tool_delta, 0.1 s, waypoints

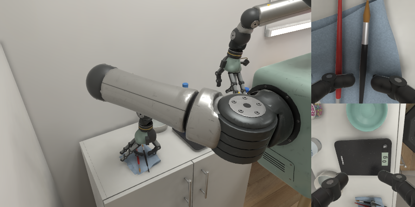R 285 456 946, -19 98 6, 46 14 -88, 40, tips 0 -29 145, 23 103 129, 0 28 146, -23 102 129. L -83 693 775, -8 100 0, 98 8 19, 18, tips 0 19 129, 23 -102 129, 0 -17 131, -23 -103 129. Camera 1510, -3 49 87, 100 5 0

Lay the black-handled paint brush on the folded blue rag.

R500500500500500500499t500500500i500500500m500500500r500500500 L500494443500499500501t500500500i500500500m500500500r500501501
